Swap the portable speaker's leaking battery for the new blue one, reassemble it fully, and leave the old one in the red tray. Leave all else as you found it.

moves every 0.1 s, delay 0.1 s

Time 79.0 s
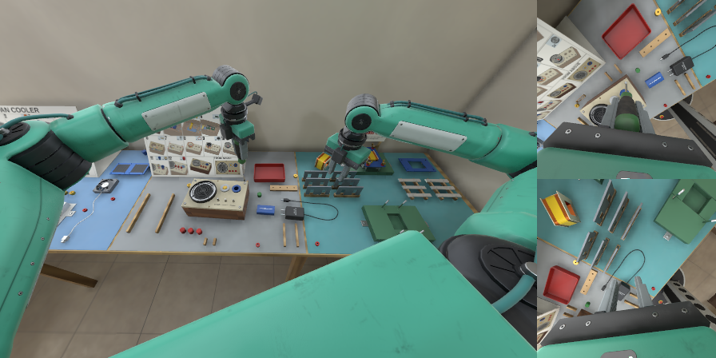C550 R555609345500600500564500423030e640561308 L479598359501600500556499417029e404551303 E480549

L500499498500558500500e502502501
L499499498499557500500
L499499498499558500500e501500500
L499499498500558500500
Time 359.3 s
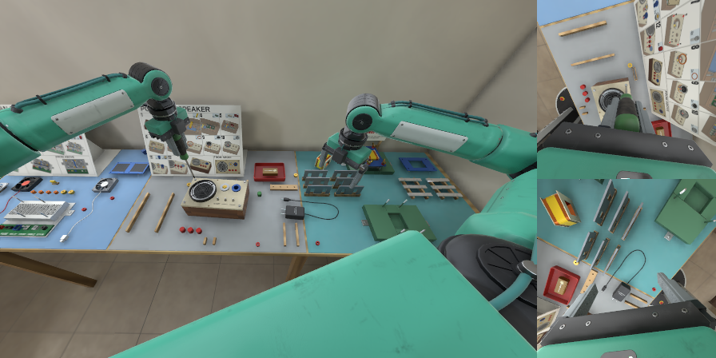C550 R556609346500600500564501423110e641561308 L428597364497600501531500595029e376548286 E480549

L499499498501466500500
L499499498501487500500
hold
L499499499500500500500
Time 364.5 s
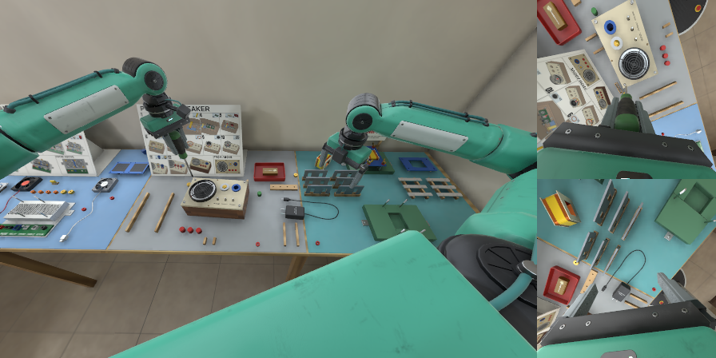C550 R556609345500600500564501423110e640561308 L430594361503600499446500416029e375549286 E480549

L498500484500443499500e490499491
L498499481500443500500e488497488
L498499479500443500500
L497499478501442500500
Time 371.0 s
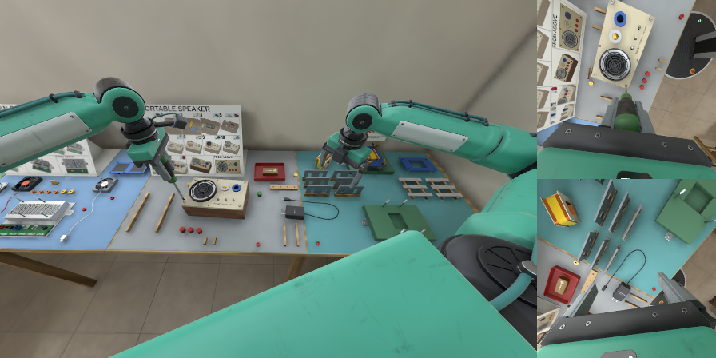C550 R556609346500600500564501423110e641561308 L429596338504600501519500402029e360549270 E480549

L498499500500442500500
L498499500500443499500e501493500
L497500500501443499500
L497498500501443500500
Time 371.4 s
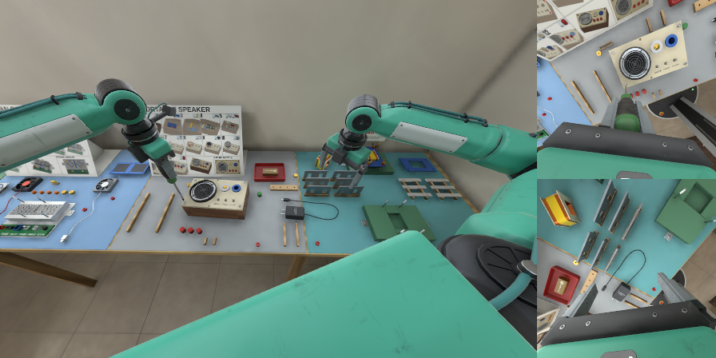C550 R556609346500600500564501423110e641561308 L428596338502600503587500451029e360547270 E480549

L497499498500443500500e502495502
L497499498500442500500
L497499498501443499500
L498500497501442499500e502495501
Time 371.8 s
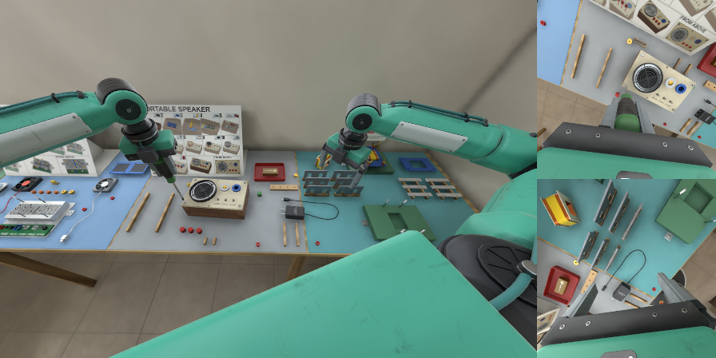C550 R556609346500600500564501423110e641561308 L427596338498600503590500544029e361545270 E480549

L498500497500443500500
L498499497500442500500
L499500496501447500500
L499500497501467500500e501498501
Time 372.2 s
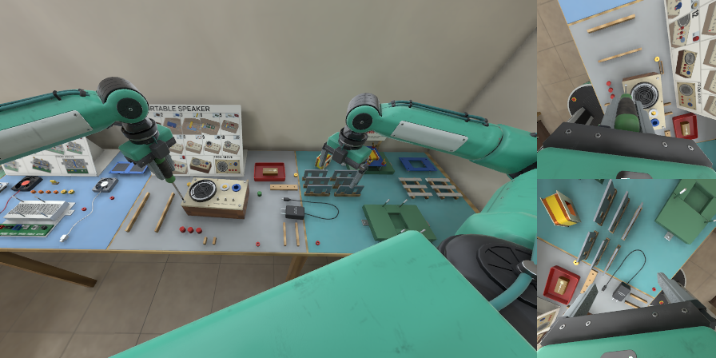C550 R556609346500600500564501423110e641561308 L426596338496600501535500594029e361543271 E480549

L500499498500488500500
L500499499500498499500
hold
hold
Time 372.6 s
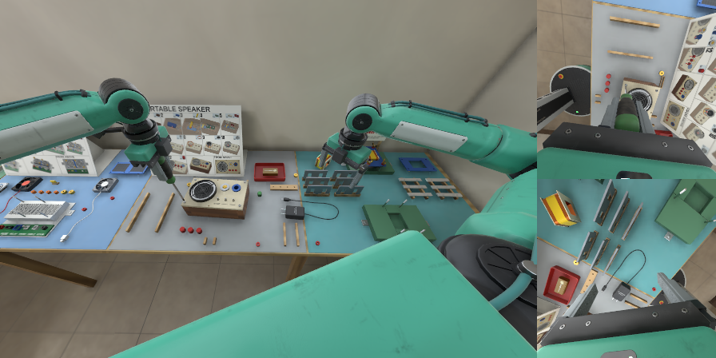C550 R556609346500600500564501423110e641561308 L426596337497600500506500600029e362542271 E480549

L499500498
L499502498
L500505498
L500507498500504501500
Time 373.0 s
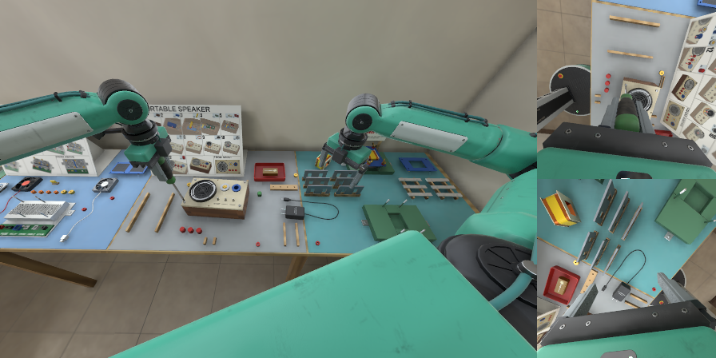C550 R556609346500600500564501423110e641561308 L426597337497600500506500600029e361543270 E480549

L500505499500524501500
L500502500500545500500e499505500
L500502501499556499500
L501502501499558499500e499506500
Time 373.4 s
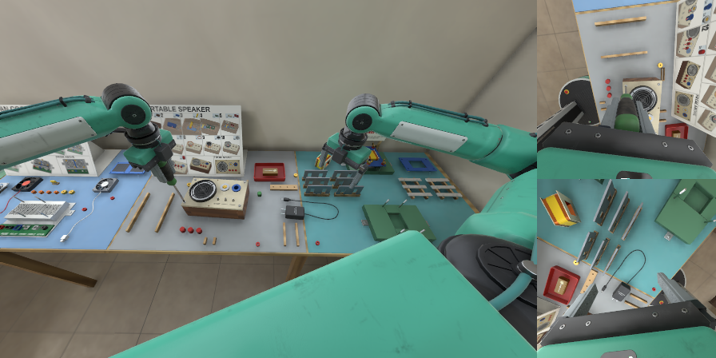C550 R556609346500600500564501423110e640561308 L426599338496600502539500592029e361544271 E480549

L502502500500558500500
L502502500500558500500
L502502500499559499500e499505499
L502502499499559499500
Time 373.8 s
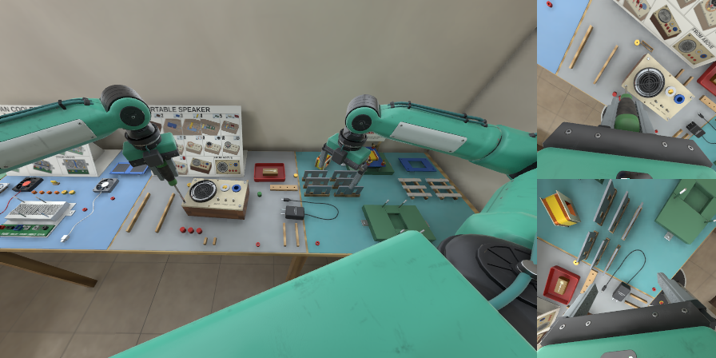C550 R556610346500600500564501423110e640561308 L427599338498600504595501531029e361547271 E480549

L502502498500558500500
L502502498500559500500e499506500
L502502498500559499500
L502502497500559499500
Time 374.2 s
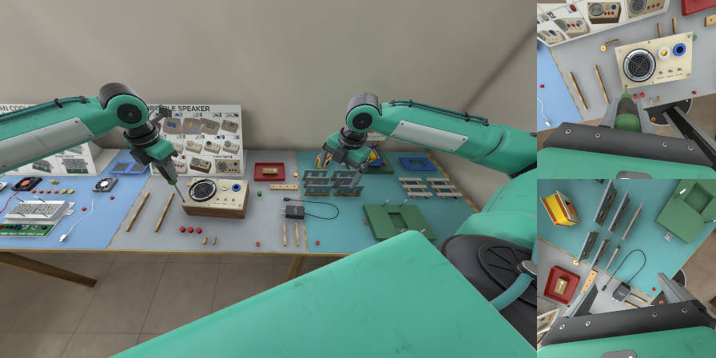C550 R556609346500600500564501423110e640561308 L428598338501600503585501447029e360547270 E480549

L501502497500558499500e500507501
L501502497500558499500
L500502496500559499500
L500502496500558499500e501503501
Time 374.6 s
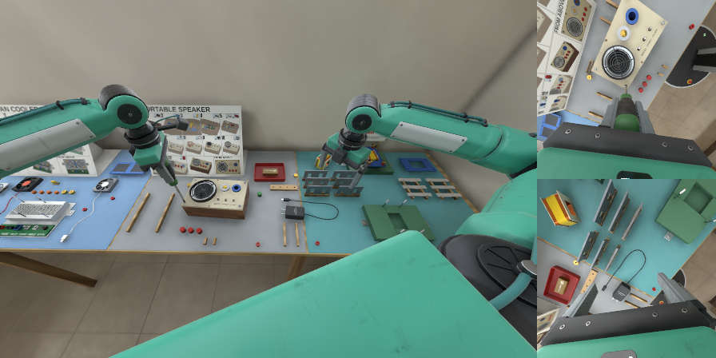C550 R556610346500600500564501423110e641561308 L428599337503600501514500401029e360550271 E480549

L499502497500558499500
L499502497500558500500
L499502497500559500500
L498502497500558499500e501505502
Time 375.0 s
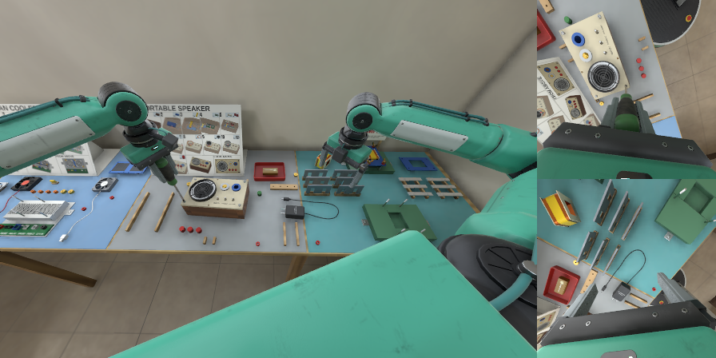C550 R556608346500600500564501423110e640561308 L428598336502600498434500425029e361550271 E480549

L498502498499558499500
L498501498499554499500
L499496499500533499500e501500501
L500490498500507499500e500493499
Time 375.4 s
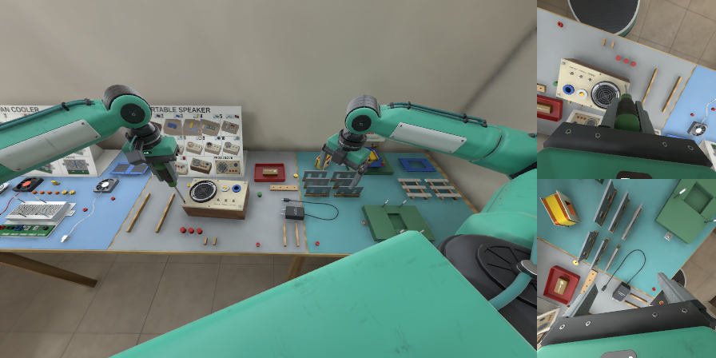C550 R556610346500600500564501423110e641561308 L427599336500600497400500498029e361553272 E480549

L501490498500477499500
L501494499501455500500
L501498500501445500500e500497500
L502499500500443500500
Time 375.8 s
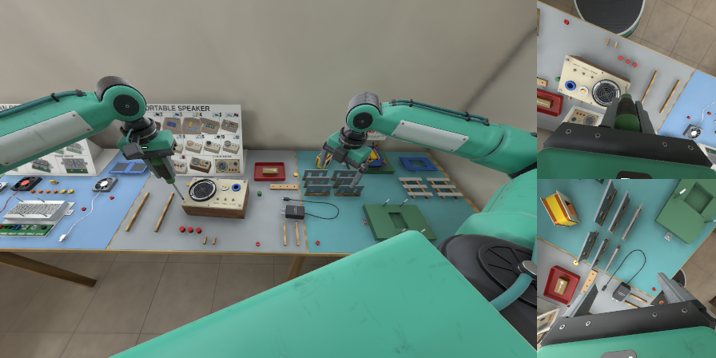C550 R556608346500600500564501423110e641561308 L428595336501600497404500473029e361550271 E480549

L502500500500443499500
L501500500501443500500e499496498
L500499501501443500500
L500498501500443500500
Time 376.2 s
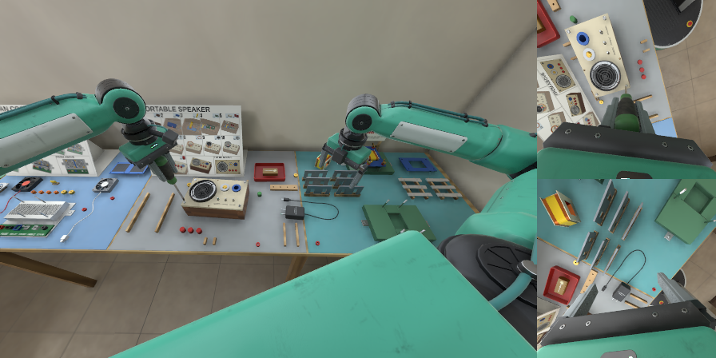C550 R556609346500600500564501423110e641561308 L429596336504600499457501410029e360549270 E480549

L499499501500443499500e500495499
L499499501500442499500
L499499501500442500500
L498499500500443500500e501496501
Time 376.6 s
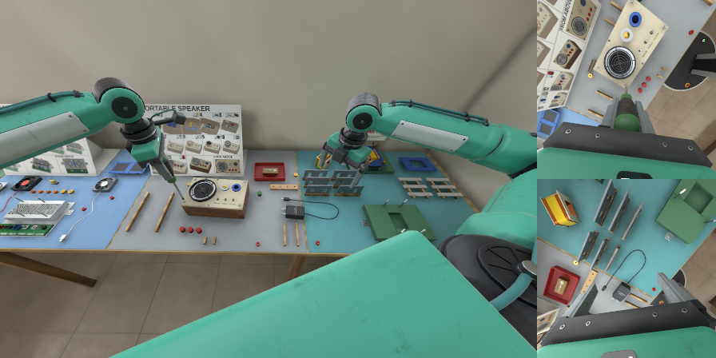C550 R556609346500600500564501423110e641561308 L428596338504600502540500408029e360546270 E480549

L497499500501442500500
L497499500501442500500e501493500
L498499499500443499500
L498498499500443499500
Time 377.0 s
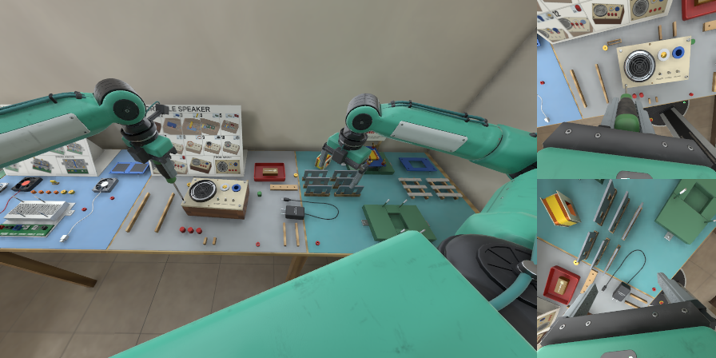C550 R556609346500600500564501423110e641561308 L428596338501600504596500471029e360544270 E480549

L497499498500442500500e502495502
L497500498501442500500
L498499497501442500500e502493501
L498500496500442500500
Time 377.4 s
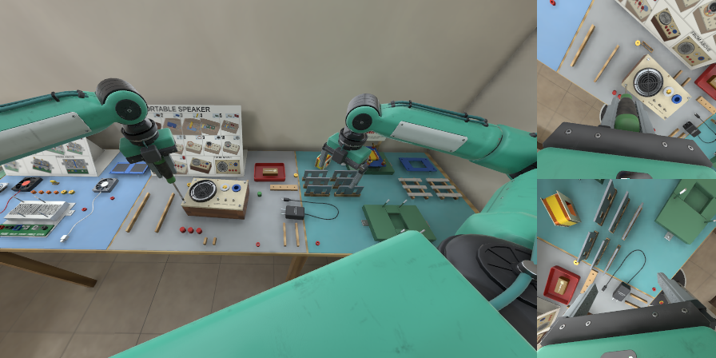C550 R556609346500600500564501423110e641561308 L427596338498600503578500562029e361542270 E480549

L498500497500443500500
L498500497501446499500e502496501
L499500497501466500500
L500499498500487500500
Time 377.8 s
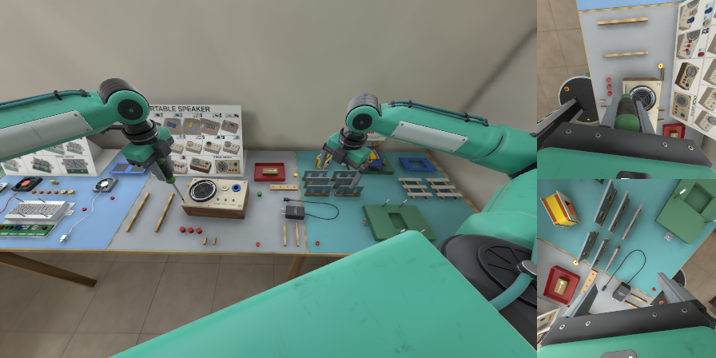C550 R556609346500600500564501423110e641561308 L426596337496600501517500598029e362540270 E480549

hold
hold
L499500498
L499502498
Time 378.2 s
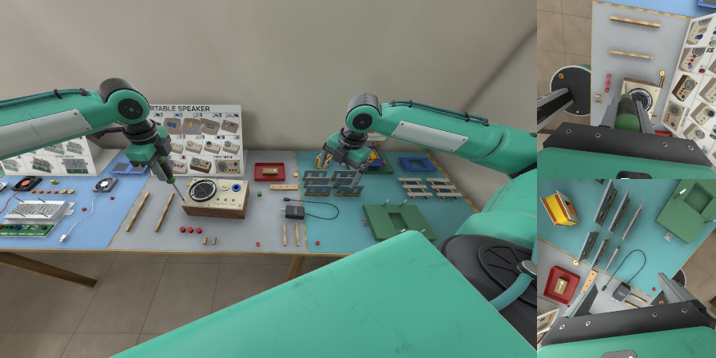C550 R556609346500600500564501423110e641561308 L426596337496600500506500600029e362539270 E480549

L499505498
L499507499500504500500
L500505500500524500500
L500502500500545500500
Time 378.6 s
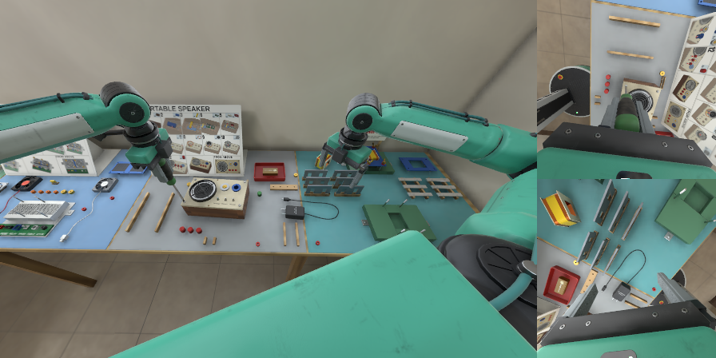C550 R556609346500600500564501423110e641561308 L426598337496600501508500600029e362540270 E480549

L501502500500555500500e498505499
L501502501499558499500
L501502500499559500500
L502502500500558500500
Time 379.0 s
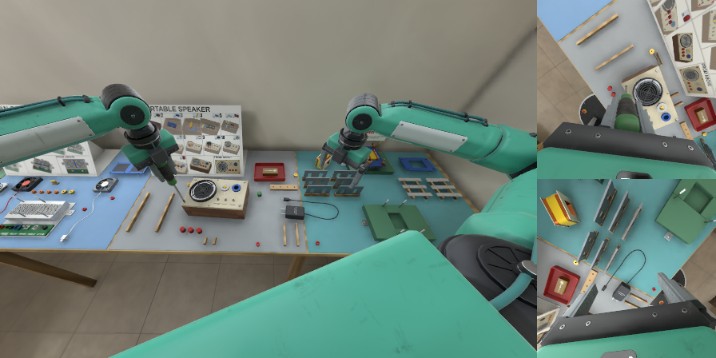C550 R556609346500600500564501423110e641561308 L426599338497600503574500567029e361543270 E480549

L502502499500559500500e499507500
L502502499499558499500
L502502498499558499500e499507500
L502502498500559500500
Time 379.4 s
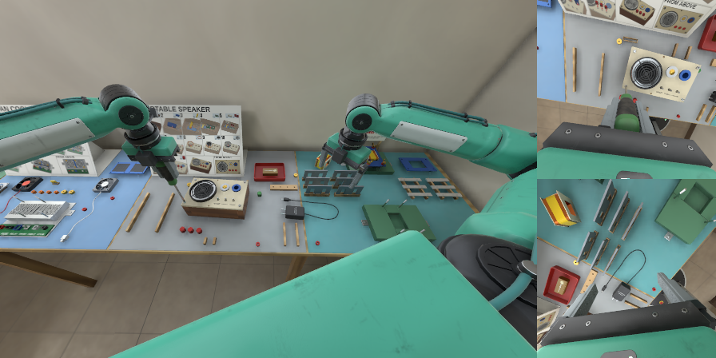C550 R556609346500600500564501423110e640561308 L427599339500600504599501488029e360545270 E480549

L502502497500559500500e499507500
L501502497500559499500
L501502497499559499500e500506501
L501502496500559500500
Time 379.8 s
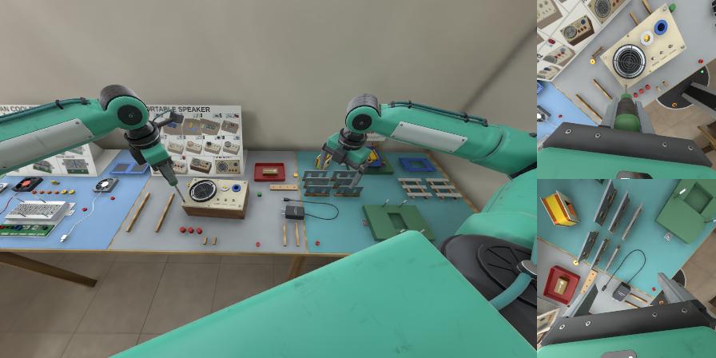C550 R556609346500600500564501423110e640561308 L428599338503600503555501417029e360548270 E480549

L500502496500558500500
L499502496500558499500e500504500
L499502496499558499500
L499502497499559500500
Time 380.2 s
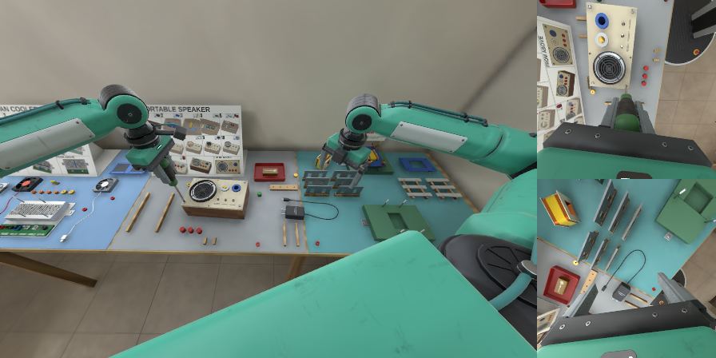C550 R556609346500600500564501423110e640561308 L428599337503600500473501404029e360549270 E480549

L498502497499559500500e501504502
L497502497500558499500
L497502497500559499500
L498501498500555500500
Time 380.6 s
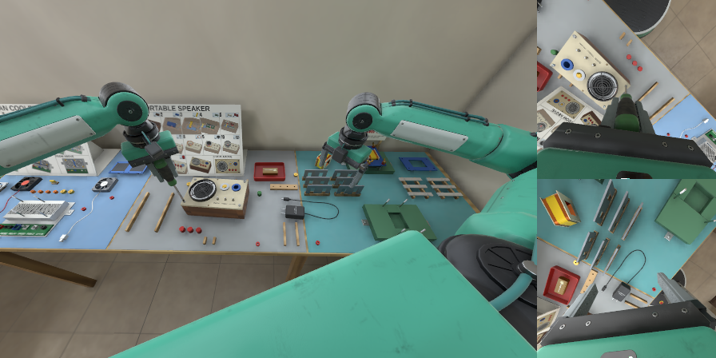C550 R556608346500600500564501423110e640561308 L427598336501600497405500469029e361550271 E480549

L499496499499534500500e501500502
L499491499500507499500e501495501
L500491498500477499500e500493499
L502495498500454500500e500495499
